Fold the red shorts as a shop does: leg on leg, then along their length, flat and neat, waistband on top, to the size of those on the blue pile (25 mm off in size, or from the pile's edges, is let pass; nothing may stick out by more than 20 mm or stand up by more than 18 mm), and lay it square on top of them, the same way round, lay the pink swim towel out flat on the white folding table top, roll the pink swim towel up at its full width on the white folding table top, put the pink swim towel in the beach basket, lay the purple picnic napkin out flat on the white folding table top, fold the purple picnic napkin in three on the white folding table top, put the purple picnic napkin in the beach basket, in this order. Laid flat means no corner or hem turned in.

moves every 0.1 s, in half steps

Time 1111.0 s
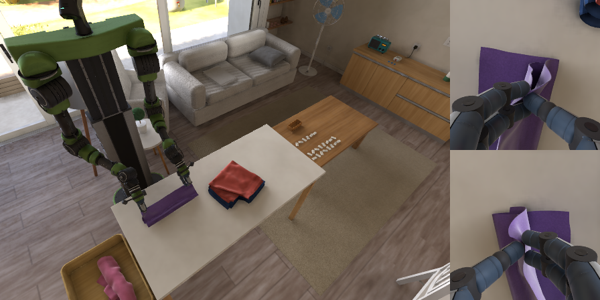C548 R403817416514597481444523579000t500490645i512505647m488505647e309751477 L460818463517597483569476431000t500507643i512496646m488501645e398750558

L496504501499500498500
hold
hold
hold
hold
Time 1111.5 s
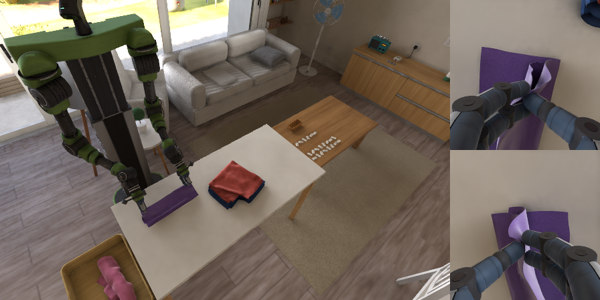C548 R403817416514597481444524579000t500490645i512505647m488505647e309751477 L460818463517597483568476431000t500507643i512496646m488501645e398749559

R504494492501500502500 L504492492501500502500
R509486485502500503500 L510484487502500503500
R514478479 L514478482504500505500
R515476478505500503500 L514476482505500503500
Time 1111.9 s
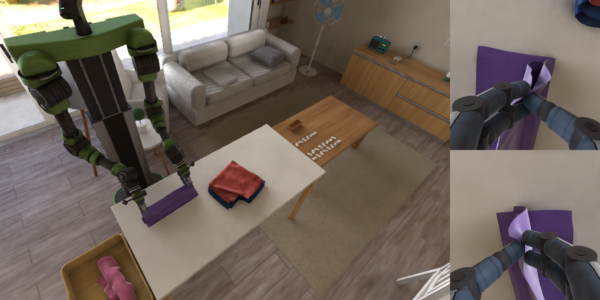C548 R404815415513598482443522579000t500490645i512505647m488505647e310751477 L461816462516597484569478431000t500507643i512496646m488501645e399750557

R515474478505500503500 L512476480505500503500
R515474478505500503500 L514476479505500503500
R516476475505500503500 L515478478505500503500
R519478472505500503500 L517480476504500505500
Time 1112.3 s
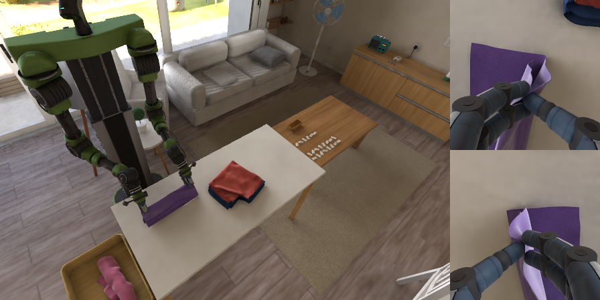C548 R406811412511598484443519580000t500490645i512505647m488505647e314751475 L463812459514598486569480430000t500507643i512496646m488501645e401751553

R520482471505500503500 L519482475504500505500
R522484470505500503500 L519484475505500506500
R520484471505500503500 L520484474505500503500
R519484472505500503500 L517484476505500503500
